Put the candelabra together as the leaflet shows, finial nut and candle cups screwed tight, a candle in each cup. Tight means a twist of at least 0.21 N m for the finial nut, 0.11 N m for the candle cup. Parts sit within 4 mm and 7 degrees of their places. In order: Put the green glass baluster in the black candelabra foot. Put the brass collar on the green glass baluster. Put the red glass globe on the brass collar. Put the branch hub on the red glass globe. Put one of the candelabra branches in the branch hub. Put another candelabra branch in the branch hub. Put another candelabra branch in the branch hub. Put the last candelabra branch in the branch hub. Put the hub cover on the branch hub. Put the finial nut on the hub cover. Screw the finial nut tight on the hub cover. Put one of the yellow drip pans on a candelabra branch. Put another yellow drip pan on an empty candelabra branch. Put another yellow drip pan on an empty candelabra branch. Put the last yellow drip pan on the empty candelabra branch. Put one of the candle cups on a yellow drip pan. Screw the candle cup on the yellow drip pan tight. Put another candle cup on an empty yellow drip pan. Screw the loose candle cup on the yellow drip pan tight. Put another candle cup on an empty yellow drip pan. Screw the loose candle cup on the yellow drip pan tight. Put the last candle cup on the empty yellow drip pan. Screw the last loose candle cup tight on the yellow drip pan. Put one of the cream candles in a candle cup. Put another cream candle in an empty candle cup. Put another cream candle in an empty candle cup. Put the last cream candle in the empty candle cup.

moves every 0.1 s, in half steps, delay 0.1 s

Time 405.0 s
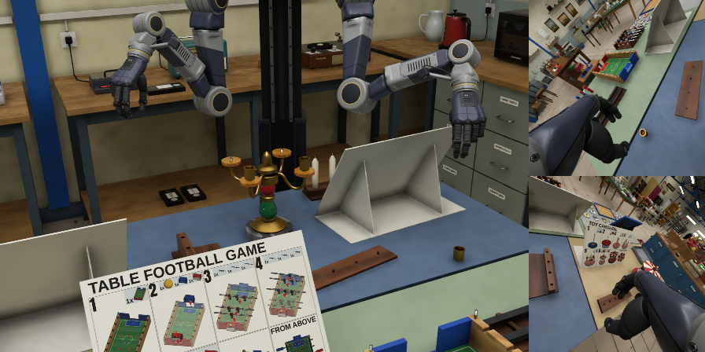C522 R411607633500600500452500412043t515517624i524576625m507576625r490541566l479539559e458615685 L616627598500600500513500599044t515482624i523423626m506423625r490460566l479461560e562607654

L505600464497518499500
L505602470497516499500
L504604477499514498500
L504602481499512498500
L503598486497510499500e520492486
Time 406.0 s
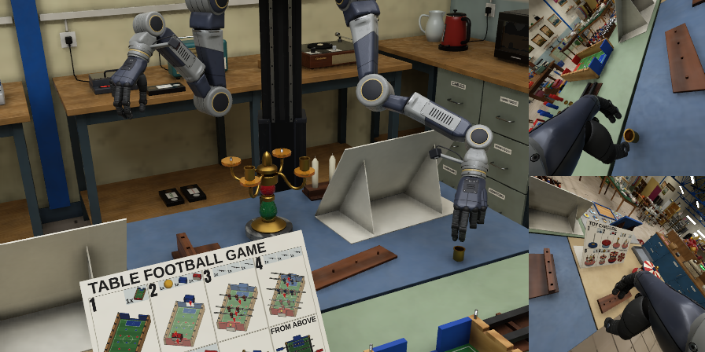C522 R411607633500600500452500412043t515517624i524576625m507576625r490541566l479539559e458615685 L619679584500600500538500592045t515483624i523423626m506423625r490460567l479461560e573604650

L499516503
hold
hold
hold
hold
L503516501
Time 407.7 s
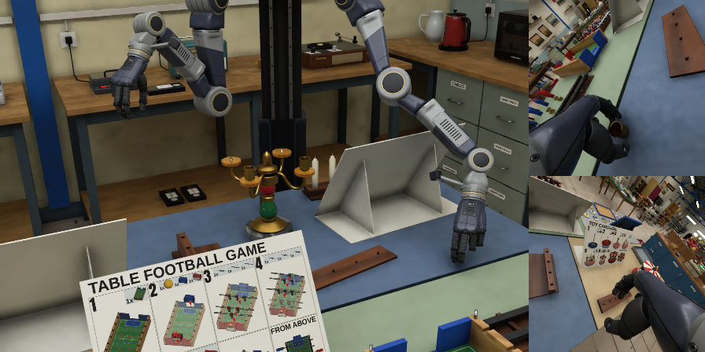C522 R411607633500600500452500412043t515517624i524576625m507576625r490541566l479539559e458615685 L620693584500600500539500592045t515483624i523423626m506423625r490460567l479461560e586599648

Lt500488500i500513500m500512500
Lt500487500i500512500m500512500
Lt500497499i500502499m500501499r500500499
Lt501491497i499504498m500502498r500500497l500499498
Lt502484495i499507497m500505497l500500497
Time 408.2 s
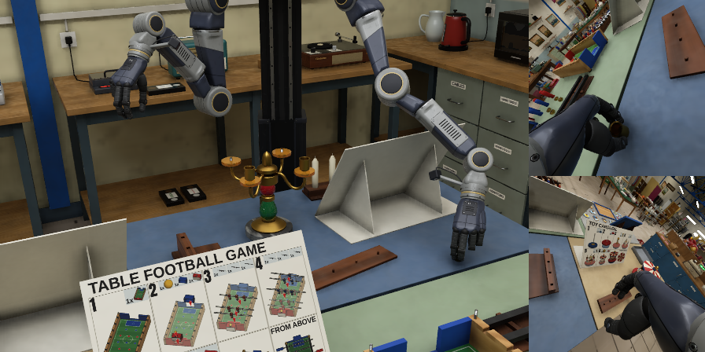C522 R411607633500600500452500412043t515517624i524576625m507576625r490541566l479539559e458615685 L619693584500600500539500592022t515473625i524436626m506435626r490460566l479461560e585600648

Lt502484494i499508497m500506497r500500497l501500497
Lt501484495i499510497m500508497r500500497l501499498
Lr500500497l501499498
L499492503r500500497l500500498
L499472503r500500497l500500498
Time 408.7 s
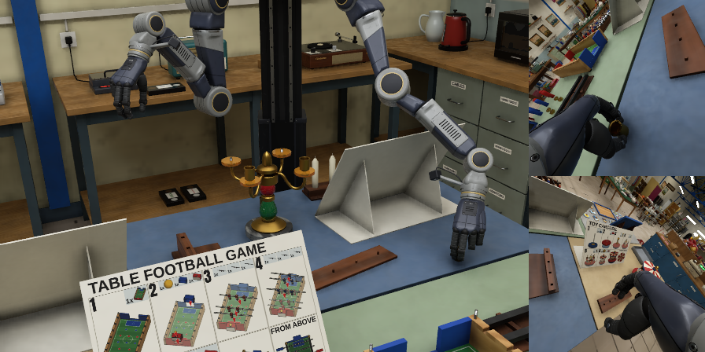C522 R411607633500600500452500412043t515517624i524576625m507576625r490541566l479539559e458615685 L620693584500600500539500592020t515471624i524436625m507435624r490460562l479460556e585600648

L497450503
L498426511497498499500r500499497l500499498
L501412523500496500500
L497404531500492500500e450518521
L490400536500490500500r499499499l500499499e452518525
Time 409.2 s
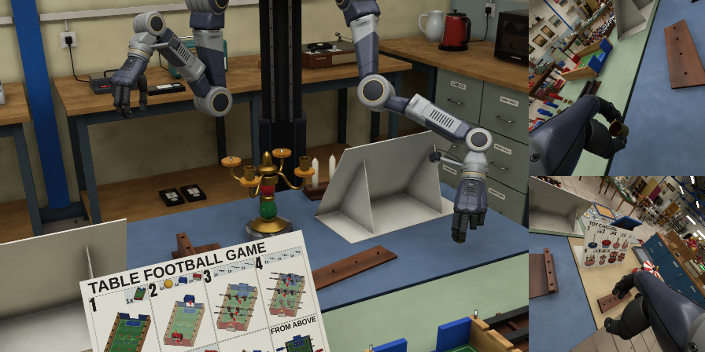C522 R411607633500600500452500412043t515517624i524576625m507576625r490541566l479539559e458615685 L620678586500600500538500593020t515471624i524436625m507435625r490459558l479459552e573605651

L479404534501488502500
L467408530501486502500
L452414525501482502500t502484496r500499499l500500499
L439418520501480502500
L426426514501480502500
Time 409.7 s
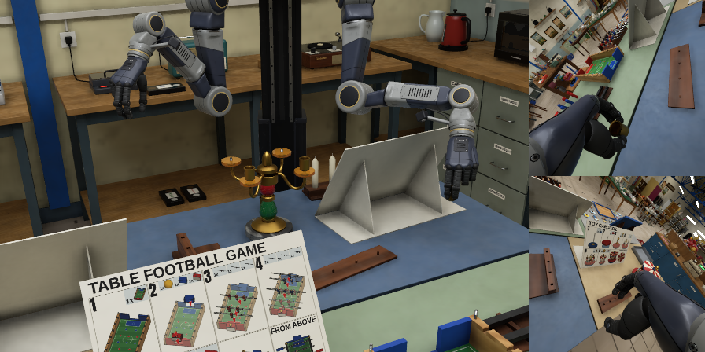C522 R411607633500600500452500412043t515517624i524576625m507576625r490541566l479539559e458615685 L612652594501600499526500597020t515471624i524436625m507436624r490458556l478458551e561610662

L418436510501480502500
L410444507501480502500
L406450502501480502500
L402460497500478500500
L401466494500478500500
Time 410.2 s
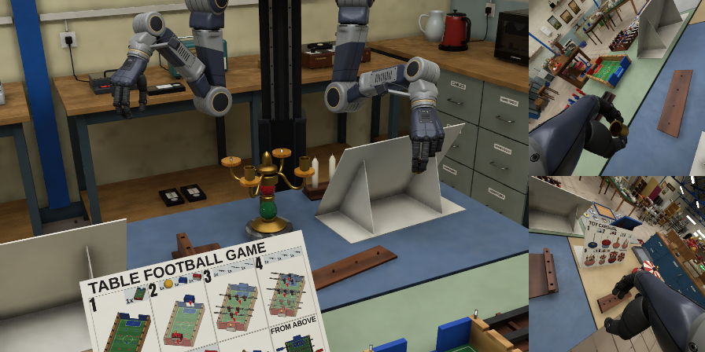C522 R411607633500600500452500412043t515517624i524576625m507576625r490541566l479539559e458615685 L589635596500600500507500600020t516471624i524436625m507436624r490458556l478458551e557615681

L399470490499478503500
L399474488499478503500
L397478489501478502500
L399480488501478502500
L403486488501478502500e463496476
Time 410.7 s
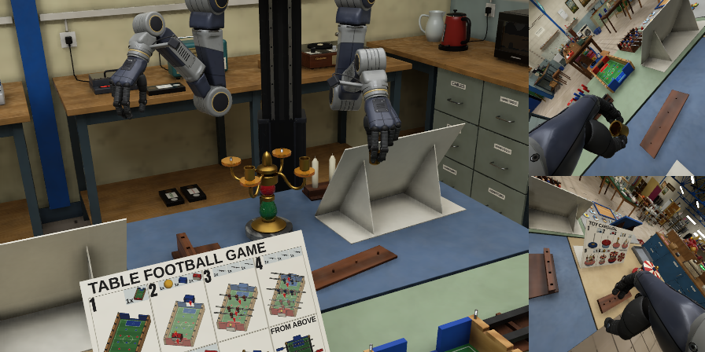C522 R411607633500600500452500412043t515517624i524576625m507576625r490541566l479539559e458615685 L561627593500600500486500599020t516471624i524436625m507436624r490458556l478458551e558615686

L412490489500480500500
L424492491500482500500
L438494494500482500500
L454496497500486500500
L469498497500490500500
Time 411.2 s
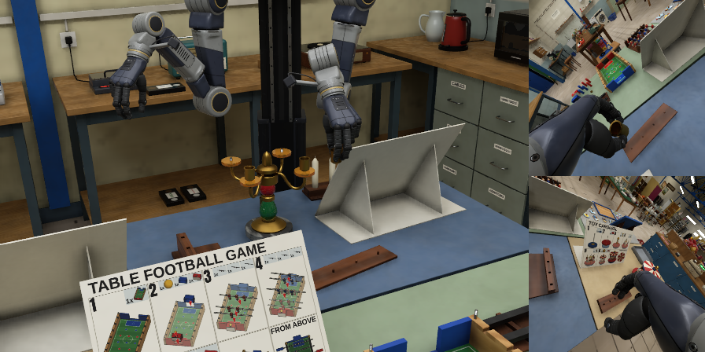C522 R410607633500600500452500412043t515517624i524576625m507576625r490541566l479539559e458615685 L540625590500600500469500595020t516471624i524436625m507436624r490458556l478458551e548613680

L485500499501494502500
hold
hold
hold
hold
